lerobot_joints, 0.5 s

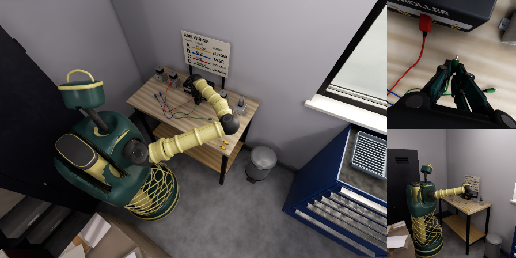R joints 109 46 72 109 101 82 -118, 704 -174 74, 0 0 -100, -3 -100 0, 12. Torso joints 552. Base. Camera -109 -789 1201, 42 37 -83, 56 -82 -8
{"j1.pos": 109.2, "j2.pos": 45.8, "j3.pos": 71.9, "j4.pos": 109.3, "j5.pos": 101.4, "j6.pos": 82.0, "j7.pos": -117.6, "grip.pos": 11, "t1.pos": 551.8, "forward.pos": 0.0, "left.pos": 0.0, "turn_left.pos": 0.0}

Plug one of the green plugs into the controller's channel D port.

{"j1.pos": 107.1, "j2.pos": 43.2, "j3.pos": 72.7, "j4.pos": 105.6, "j5.pos": 100.6, "j6.pos": 81.8, "j7.pos": -121.0, "grip.pos": 0, "t1.pos": 552.1, "forward.pos": 0.0, "left.pos": 0.0, "turn_left.pos": 0.0}
